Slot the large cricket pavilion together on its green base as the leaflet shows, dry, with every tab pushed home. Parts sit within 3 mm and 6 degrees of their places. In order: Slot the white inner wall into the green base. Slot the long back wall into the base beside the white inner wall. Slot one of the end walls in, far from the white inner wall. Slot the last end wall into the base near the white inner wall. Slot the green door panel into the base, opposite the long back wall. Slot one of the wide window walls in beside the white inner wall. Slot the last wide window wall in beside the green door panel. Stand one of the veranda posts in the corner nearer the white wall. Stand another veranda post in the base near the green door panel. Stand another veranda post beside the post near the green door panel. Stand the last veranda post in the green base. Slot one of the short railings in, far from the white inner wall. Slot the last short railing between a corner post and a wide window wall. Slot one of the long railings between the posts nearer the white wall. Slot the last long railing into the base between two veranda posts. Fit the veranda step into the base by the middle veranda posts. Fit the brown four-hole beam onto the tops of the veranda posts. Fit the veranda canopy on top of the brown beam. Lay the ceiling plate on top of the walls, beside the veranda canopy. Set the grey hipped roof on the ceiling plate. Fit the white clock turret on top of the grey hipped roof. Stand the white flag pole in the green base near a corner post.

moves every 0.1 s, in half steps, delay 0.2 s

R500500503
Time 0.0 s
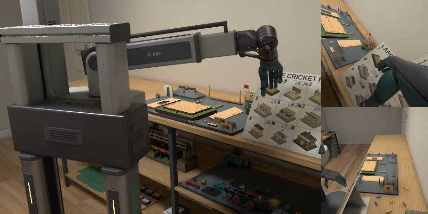C516 R598584585500600500541500591093t515490622i521603619m504605623r487605619l472601598e566536564

hold
Ri501500500r500493502l500498501
Ri502500500m501500500r500464501l501481507
Rm502500500r501442485l504457503
Rm502500500r503441464l509440481
Ri501500500r504464462l509453467
Rr503485473
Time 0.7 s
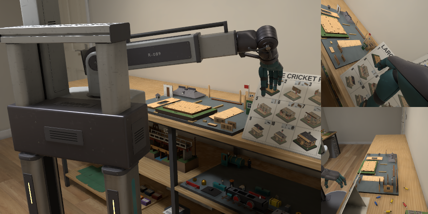C516 R598584585500600500541500591093t515490622i523603619m505605623r487568620l473580605e566536564

Rl502496488
Rr500499495l501499498
R498490503500500497500l501499498
R498478503499500494500r500500498l501499497
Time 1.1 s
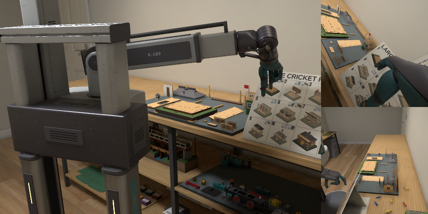C516 R598584585500600500541500591093t515490622i524603619m506605623r491532581l481533574e566536564

R494460515497500490500t500501500m500499500
R490442535496502488500l501500499
R482452563498504489500t500503500i500497501m500497500
R477478589499504494500t500506501r500499499l501500499
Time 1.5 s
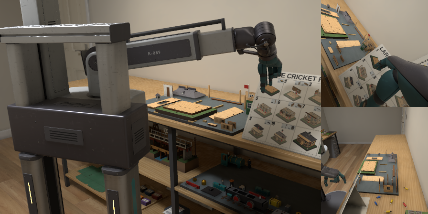C516 R598579586504600499541499591093t515490622i524603619m506605623r491532578l481532571e563532565

R475498602498506499500t500501500i500499500m500499500l501500500
R475506608500506500500t500503500i500498501m500496500
R475508605502506501500t500503500m500495500
R474510606502506501500t500504500m500495500
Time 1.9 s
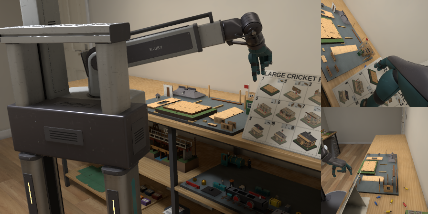C516 R594573603509600497544499590092t515495623i524601620m506602623r492531578l482532570e555527581

R474510606502506501500t500504500i500497501m500495500
R475508605502504501500i500496501
R473508604503504502500t500504500i500496501m500496500
R471508604503506502500t500504500i500496501m500497500
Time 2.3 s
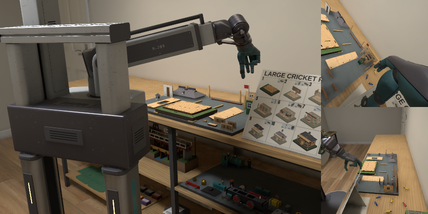C516 R588575626508600496549499587084t515498622i524599621m506597623r492531578l482532571e549529600

R466508603502506501500m500496500
R461508600502506501500t500503500i500497501
R454510597502506501500t500503500i500496501m500496500
R448510595502506501500t500503500i500495501
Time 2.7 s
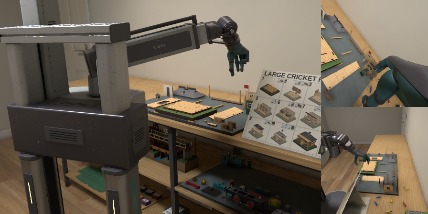C516 R581577649507600497552499585075t515502622i524594622m506592623r492531578l482532571e543531618

R444508590502504501500t500503500i500495501m500496500
R441508588502504501500t500503500i500496500m500496500
R440510585502506501500t500503500m500495500
R438510588502506501500t500503500i500497500
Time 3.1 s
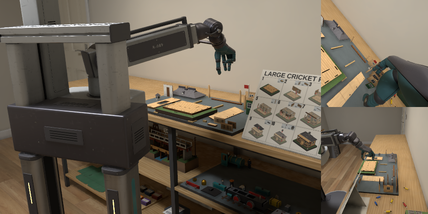C516 R570578670506600497556500583067t515506622i524588623m506588623r492531578l482532571e533532634

R438508588502504501500t500503500i500495500m500496500
R438508588503504502500t500503500
R439508587503506502500t500503500i500496500m500496500
R439508587502506501500t500504500i500497500
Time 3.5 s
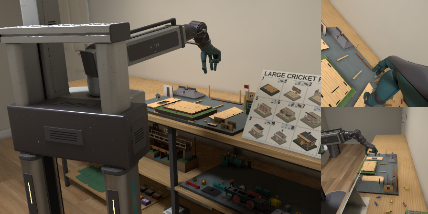C516 R556580689505600497559499580058t515510622i524583623m506583623r492531578l482532571e521534650

R440508588502504501500t500504500i500496500m500496500
R442510589500504503500t500504500i500496500
R445510591500506503500t500503500i500496500m500496500
R448508591503506502500t500503500i500497500
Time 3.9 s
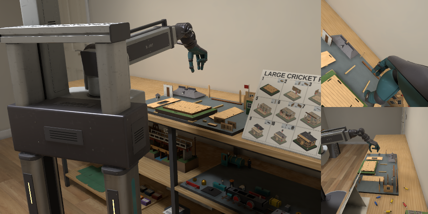C516 R542582708504600498563499578049t515514622i524579623m506579623r492531578l482532571e510535666

R450508592503504502500t500503500i500496500m500496500
R453508594502504501500t500503500m500497500
R454510597502506501500t499504500i500496500m500496500
R454510597502506501500t499505500i500497500m501496500
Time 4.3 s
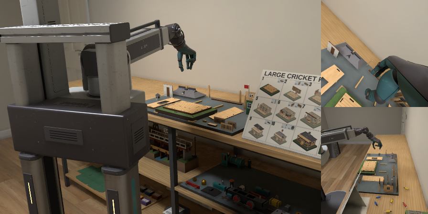C516 R530584728503600498566500575041t516518622i524574623m506574623r492531578l482532571e501536684

R455508595502506501500t500506500i500495500m501495500
R456508594503506502500t500506500
R456508594503506502500t500506500i500496500m500496500
R456508594502504501500t500503499m500499500
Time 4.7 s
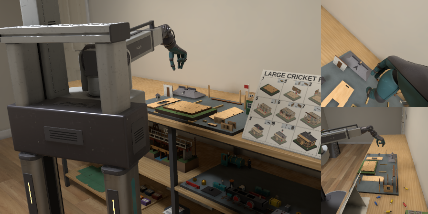C516 R520586749502600498570500572031t515523622i524569623m507569623r492531578l482532571e493538704

R457518592502504501500t501511497i499493499m499494498r500500498l501500499
R459534586502506501500t500502500i500498500m500498500r500501500l501500500
R468556566502504501500t500499500m500499500
R485578536502502501500t500508498i500495499m500496499r500499498l501500499
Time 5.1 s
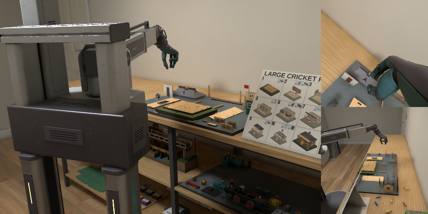C516 R510589770501600499573500569019t515530621i523564623m506565623r492531577l482532570e485540724

R496584512t500500501i500499500m500499501r500499500l500500501
R500572503t500503500i500498500m500499500l500501500
R503552500t500497502i500502501m500502501l500501501
R503532500t500498500m500501500
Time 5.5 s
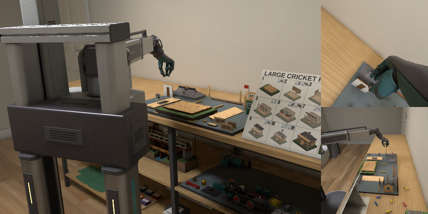C516 R505604780501600499574500567010t515536621i523560622m506561622r492531577l482532570e481553734

R502516497
R501504498
hold
hold
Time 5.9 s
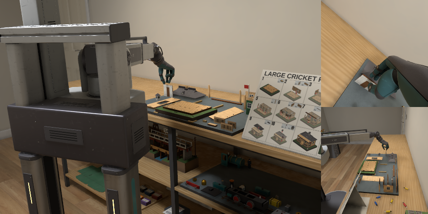C516 R505612780501600500574500567015t515533622i523562623m506563623r492531578l482533570e481560734

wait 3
R504500501
hold
hold
R503500500
R506506502
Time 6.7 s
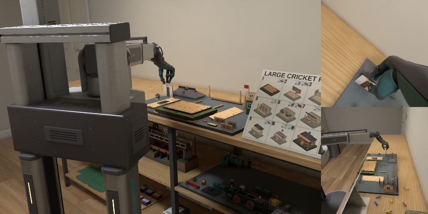C516 R505612780500600500574500567015t515532622i523562623m506563623r492531578l482533570e481560734

R511514505
R511520505
R509524504
R506522502
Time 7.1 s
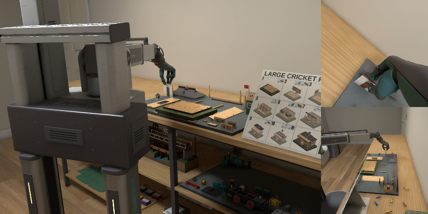C516 R506614781500600500574500567015t515532622i523562623m506563623r492531578l482533570e482561735

R504516501
hold
hold
Rt500501500i500498499m500499500
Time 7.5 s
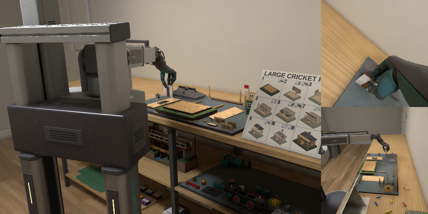C516 R507619781500600500574500567015t515532622i523562623m506563623r492531578l482533570e483565735

Rt500505500i500495499m500495500
Ri500497499
Ri500499500m500495500
Rt500503500m500495500
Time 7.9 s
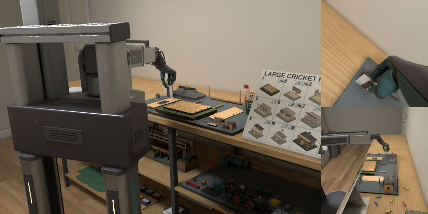C516 R507619781500600500574500567009t515535622i523559622m506560623r492531578l482533570e483565735

Rt500503500m500495500
Rt500503500i500498499m500495500
Rt500499500i500496499m500500499
Ri500499500m500501499
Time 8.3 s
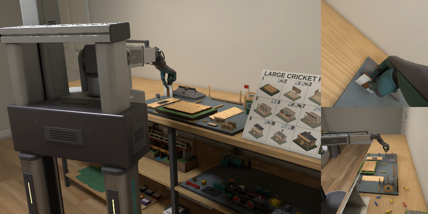C516 R507619781500600500574500567004t515538622i523559622m506555623r492531578l482533570e483565735

Ri500502501
Ri500501500
Ri500497499
Ri500497499
Ri500503501
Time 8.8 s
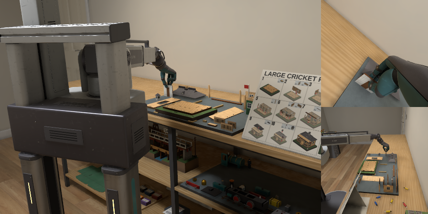C516 R507619781500600500574500567005t515537622i523558622m507555623r492531578l482533570e483565735

hold
Ri500503501
Ri500498499
Ri500496499
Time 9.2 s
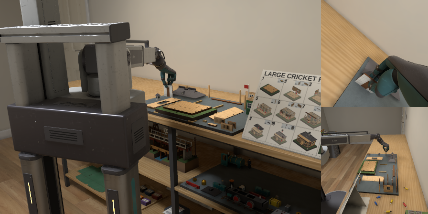C516 R507619781500600500574500567005t515537622i523557622m507555623r492531578l482533570e483565735

Ri500499500
Ri500502501
Ri500501500
Ri500497499
Ri500497499
Ri500502501
hold
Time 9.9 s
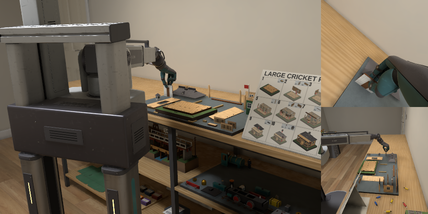C516 R507619781500600500574500567004t515537622i524556621m507555623r492531578l482533570e483565735

hold
Rt500496500i500504501m500507500
hold
Rt500497500
hold
Rt500505500i500496499m500496500
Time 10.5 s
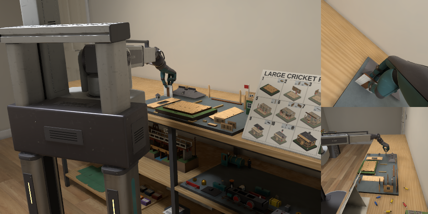C516 R507619781500600500574500567012t515534622i524561623m507561623r492531578l482533570e483565735

Rt500506500i500495499
Ri500497499m500496500
Rt500504500m500496500
Rt500504500i500497499m500496500
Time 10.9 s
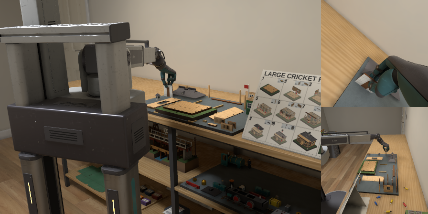C516 R507619781500600500574500567006t515538622i524558622m507559623r492531578l482533570e483565735

Rt500504500i500496499m500495500
Rt500499500m500501500
Rt500504498i500501500m499498499
Rt501509496i499500500m499496498r500500497l501499498
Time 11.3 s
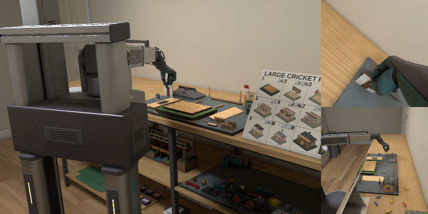C516 R507618781500600500574500567001t515539623i524556621m507556623r492531578l482533570e483565735

Rt501513495i499497499m499493497r500499496l502499496
Ri499495499r500499496
Rr500499496l502500496
Rr500499496l501499496
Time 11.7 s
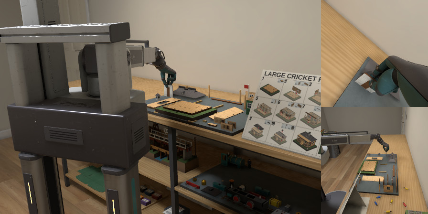C516 R507619781500600500574500567000t515541622i523556621m506556623r492530575l482532567e483565735

R503496500t501510496i499497499r500499496l501499496
R503492500t501509496m500494497r500499496l501499496
R500486500t501508497m500495498r500499496l501500496
R500480500i500498499r500499496
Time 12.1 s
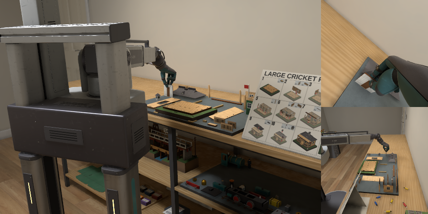C516 R507618781500600500574500567000t515541622i523556621m506556623r492529571l483531562e483565735

R503472500t501508497r500499496l500500498
R503466500r500500497
R503470500t501507497m500496498
R502478501
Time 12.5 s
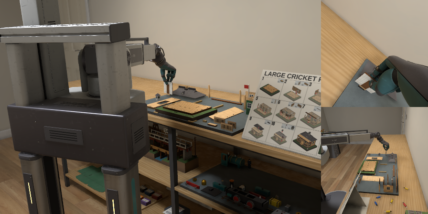C516 R507613781500600500574500567000t515540622i523556621m506555623r492528567l483530558e483561735

R502488501
Rr499501498l501501501
hold
R501500498t500507498
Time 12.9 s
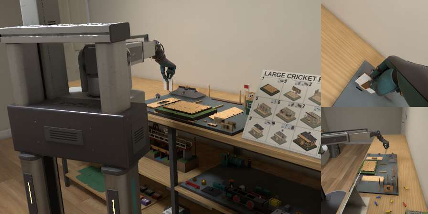C516 R507609781500600500574500567000t515540622i523556621m506555623r492528566l483530558e483557735

hold
hold
B499499500
B494493500
B486483500
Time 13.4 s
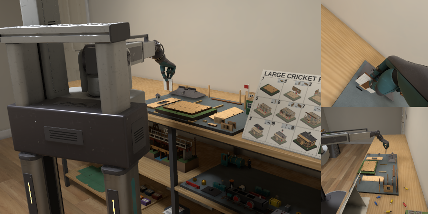C516 R507609781500600500574500567000t515540622i523556621m506555623r492529566l483531558e483557735

B477473500
B472468500
R501496496500500500500 B473468500
R499500502 B478474500
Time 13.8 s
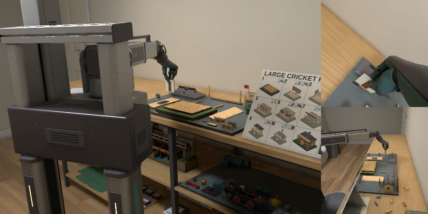C516 R511609773501600500574500567000t515540622i523556621m506555623r492529566l483531558e487557727

B487484500
hold
hold
hold
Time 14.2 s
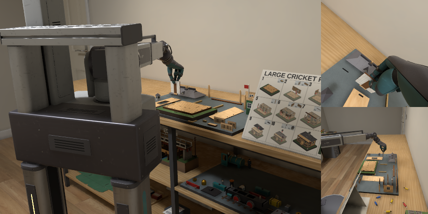C516 R517608759500600500574500567000t515540622i523556621m506555623r492529566l483531558e493557714

hold
hold
hold
hold
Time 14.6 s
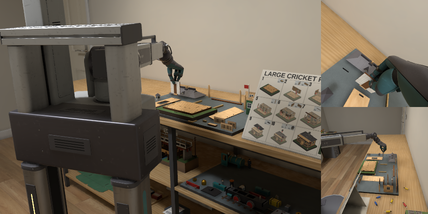C516 R517609760501600500574500567000t515540622i523556621m506555623r492529566l483531558e493557714

R503492495500504500500
R508486486500508500500
R512488472500518500500
R518494457500528500500
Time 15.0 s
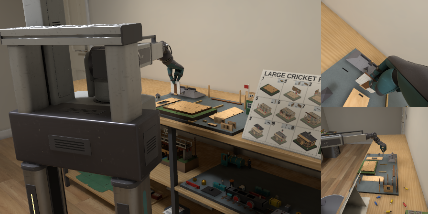C516 R517608759501600500575500566000t515540622i523556621m506555623r492529566l483531558e493556714

R522498447501532498500
R524498446500536497500
R523498443498538499500
R524498441498538499500
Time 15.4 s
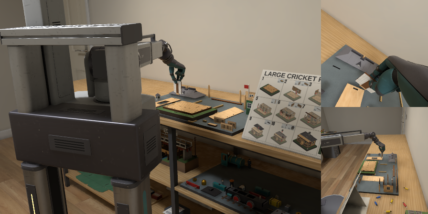C516 R521607751501600500586499551000t515540622i523556621m506555623r492529566l483531558e492555708

R524500441498538499500
R523500443500538500500
R523498443500536500500
R526498442498536499500
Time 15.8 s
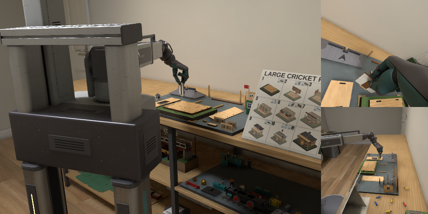C516 R526606738502600500597498525000t515540622i523556621m506555623r492529566l483531558e493555703

R525500444498538499500
R525500444498538499500
R524498441498538499500
R523498443498538499500
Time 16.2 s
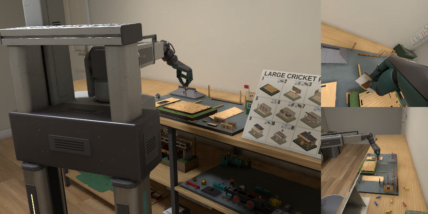C516 R531606725502600500600498497000t515540622i523556621m506555623r492529566l483531558e495555698

R525500444498538499500
R526500442498536499500
R524498441498536499500
R523498443498538499500
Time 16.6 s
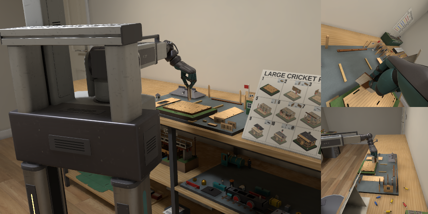C516 R536606712503600499595497469000t515540622i523556621m506555623r492529566l483531558e499555694

R524500446499538502500
R524500448499534502500
R520500455498528499500
R515500464498524499500
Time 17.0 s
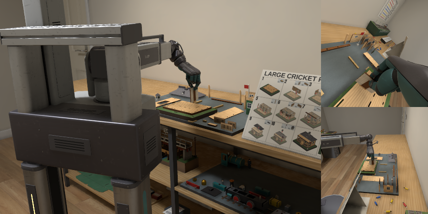C516 R540605700503600499582497443000t515540622i523556621m506555623r492529566l483531558e505555689

R511506478498516499500
R507510490500508500500
R503508495
hold
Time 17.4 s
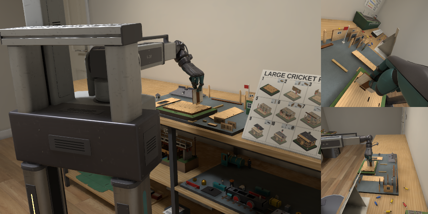C516 R544606692504600498571496430000t515540622i523556621m506555623r492529566l483531558e509555686

hold
hold
R500500500499500502500
R498504496500500503500
R497506493502500504500
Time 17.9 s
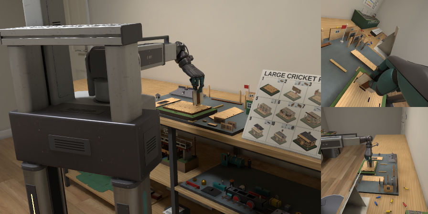C516 R544607691504600498570496429000t515540622i523556621m506555623r492529566l483531558e510556686

hold
R501504498
R503506500
R502506501
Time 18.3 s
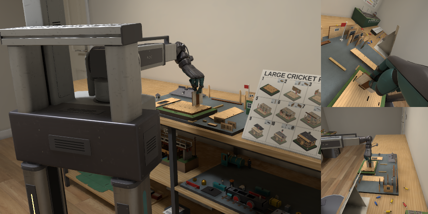C516 R543608690502600499570498429000t515540622i523556621m506555623r492529566l483531558e510556685

R502506501
R502508501
R502510501
R502510501
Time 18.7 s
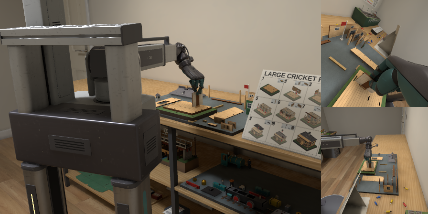C516 R543609690502600499570498429000t515540622i523556621m506555623r492529566l483531558e510557685

R503508500
R503508500
Rm500497499
R502500501
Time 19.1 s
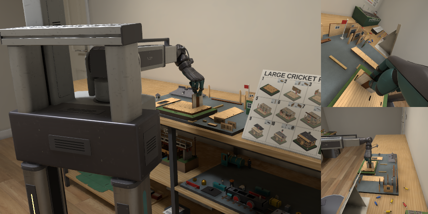C516 R543611690502600499570498429000t515540622i523556621m506555623r492529566l483531558e510559685

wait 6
Rt500503499i500499500m500499500r500500499l500500501
Rt500499500i500501500m500501500r500500501l500500501
Rr499500500l501500500
Rt500499500i500501500r500500499l501500500
Rt500499500i500501500m500501500r500500499
Rt500498500i500502501m500502500
Rt500495500i500505501m500506500r500500501l500500502
Rt500495500r500501506l500500506
